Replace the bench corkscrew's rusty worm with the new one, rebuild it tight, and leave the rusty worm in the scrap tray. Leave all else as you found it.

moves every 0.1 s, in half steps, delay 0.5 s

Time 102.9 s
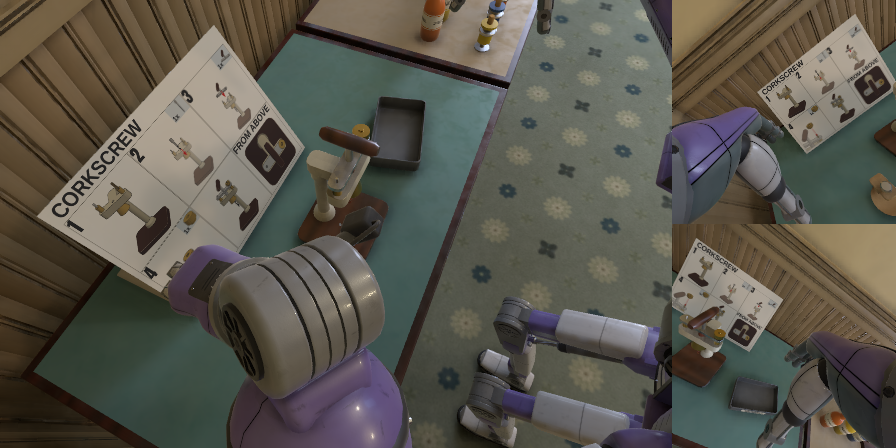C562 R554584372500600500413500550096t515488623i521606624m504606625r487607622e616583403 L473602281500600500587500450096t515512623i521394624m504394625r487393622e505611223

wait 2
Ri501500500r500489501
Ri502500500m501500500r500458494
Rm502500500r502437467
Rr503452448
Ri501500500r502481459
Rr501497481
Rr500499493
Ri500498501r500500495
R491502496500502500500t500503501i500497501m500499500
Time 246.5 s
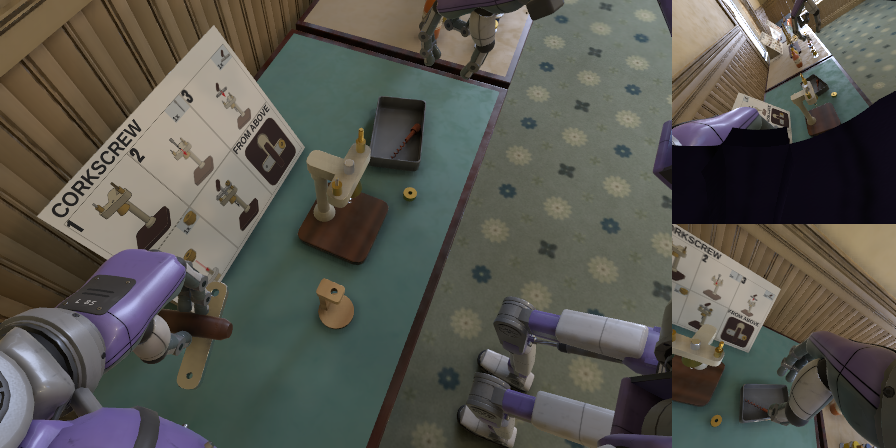C562 R540598366500600500425500566039t515520624i524574625m507574625r490540566e611572399 L461596275500600500484500401015t515469624i524438625m506438625r490457556e505590223

L511502515500502500500
L516500520
L521498530500504500500
L527500540500506500500
L531500551500508500500
L533500556500508500500
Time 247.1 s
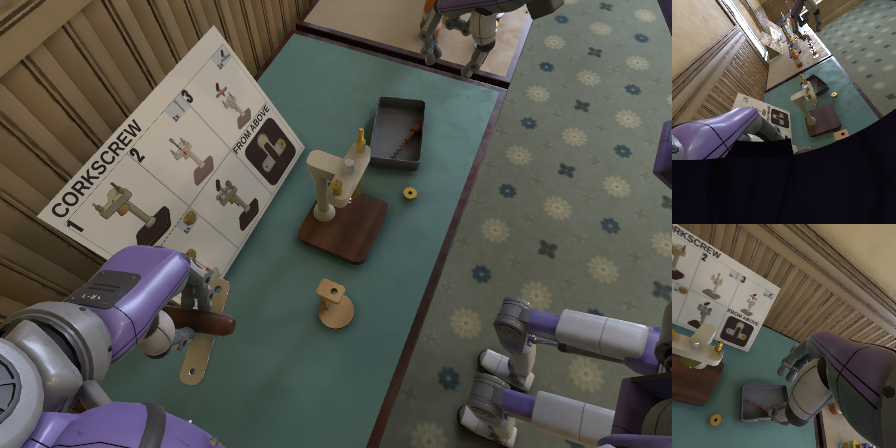C562 R540598366500600500425500566039t515520624i524574625m507574625r490540566e611572399 L462596277500600500483500401015t515469624i524438625m506438625r490457556e504591223

L540500562500508500500
L543500566500508500500e496500524
L542500570500508500500
L541500568502510499500
L541502568500510498500
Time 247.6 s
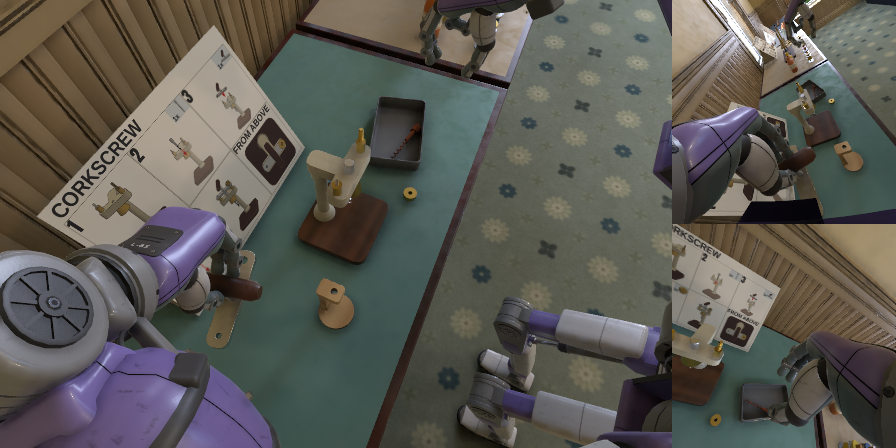C562 R540598366500600500425500566039t515520624i524574625m507574625r490540566e611572399 L470596289500600500478500402015t515469624i524438625m506438625r490457556e503593227

L541498568500508500500
L540496570502508500500
L541498568502510500500
L541500568500510500500e501492546
L539498565500508500500
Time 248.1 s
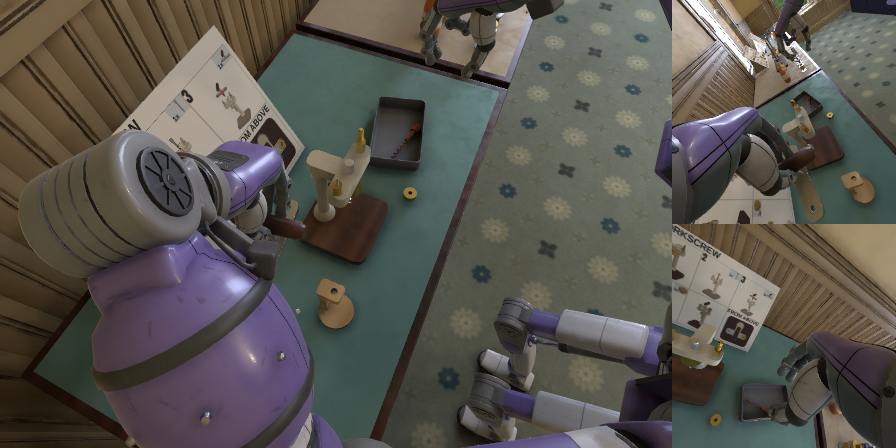C562 R540598366500600500425500566039t515520624i524574625m507574625r490540566e611572399 L481597307500600500470500405015t515469624i524438625m506438625r490457556e502593237

L536496563500508500500
L534496560502508500500
L531500551502506500500
L529500542500506500500
L522504534500504500500
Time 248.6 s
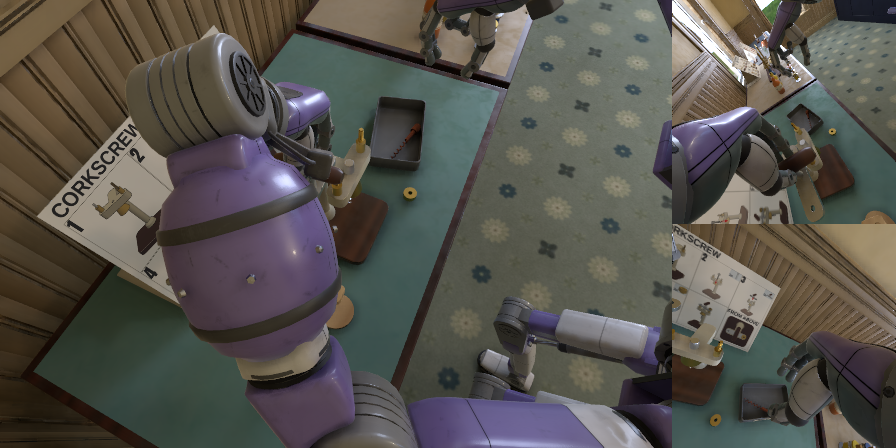C562 R540598366500600500425500566039t515520624i524574625m507574625r490540566e611572399 L492597326500600500462500408015t515469624i524439625m506438625r490457556e502591250

L518510527
L516514520
L511514513
L506512508
L503510505
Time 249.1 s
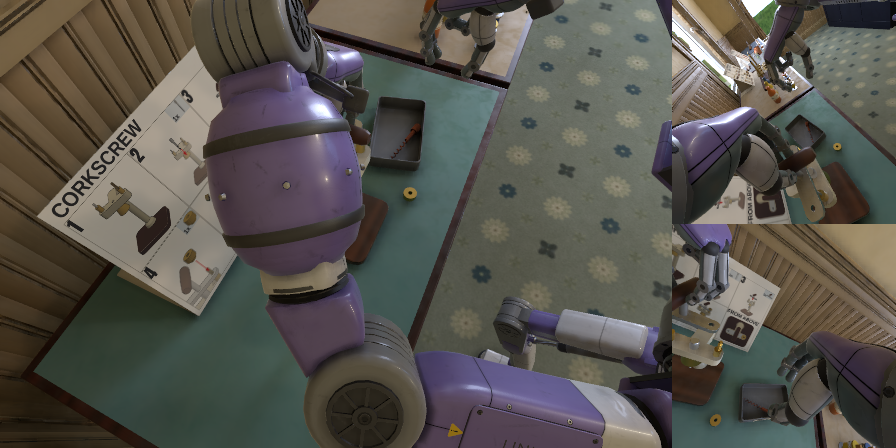C562 R540598366500600500425500566039t515520624i524574625m507574625r490540566e611572399 L501597339500600500456500410015t515469624i524439625m506438625r490457556e504590261

hold
hold
hold
L502500499
L502500499500500502500
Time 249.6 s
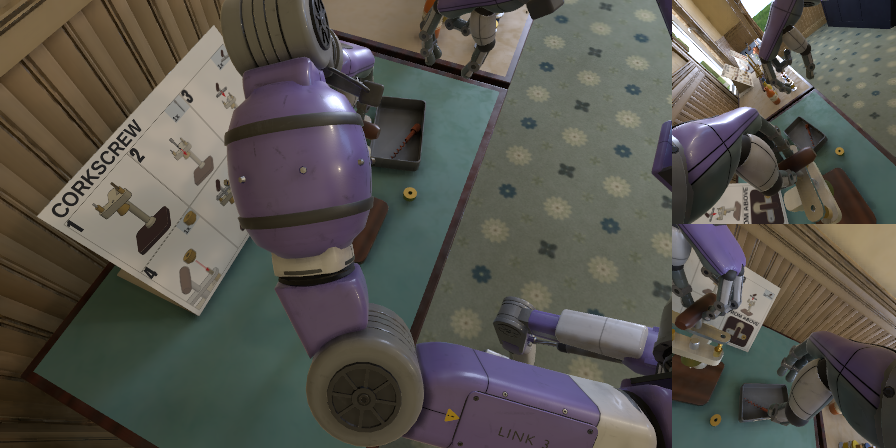C562 R540598366500600500425500566039t515520624i524574625m507574625r490540566e611572399 L503601343500600500456500410015t515469624i524439625m506438625r490457556e504593263

L500502498499500504500
L500502498499500506500
L502502499
L502502499501498504500
hold
hold
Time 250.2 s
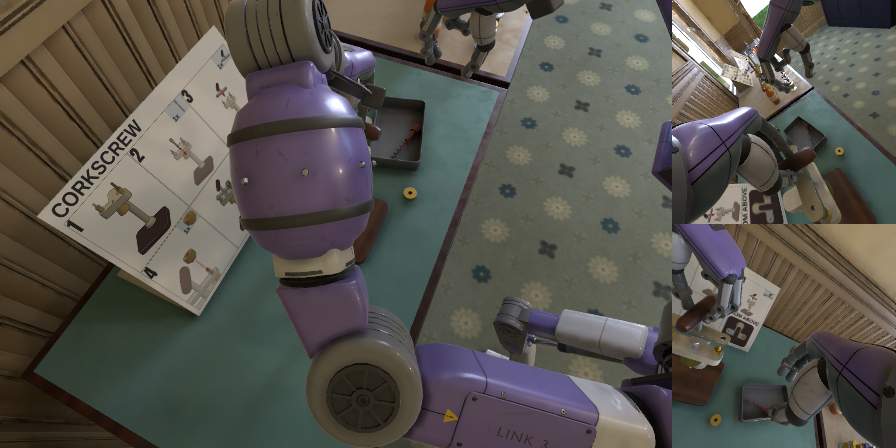C562 R540598366500600500425500566039t515520624i524574625m507574625r490540566e611572399 L504601342499600500456499410015t515469624i524439625m506438625r490457556e504593263

hold
hold
L500498502
L500500502
hold
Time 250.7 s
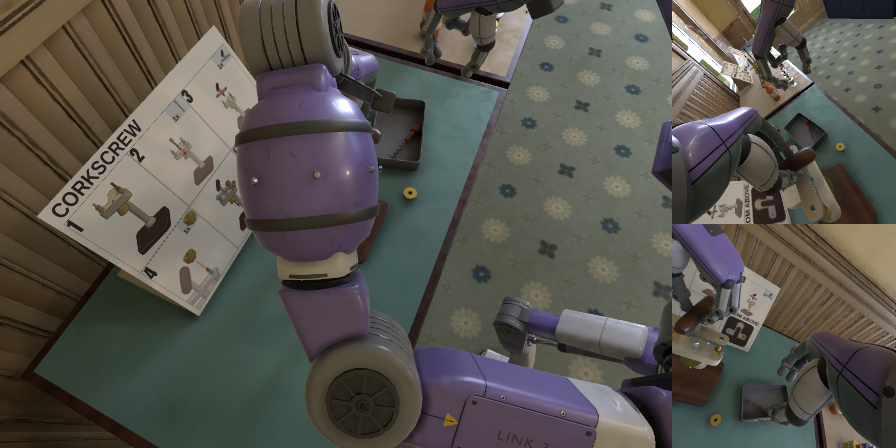C562 R540598366500600500425500566039t515520624i524574625m507574625r490540566e611572399 L504602342495600500457498410015t515469624i524439625m506438625r490457556e503593262

L500504500
L500506498
L500508498e498498493
Re504494499 L500508500
hold
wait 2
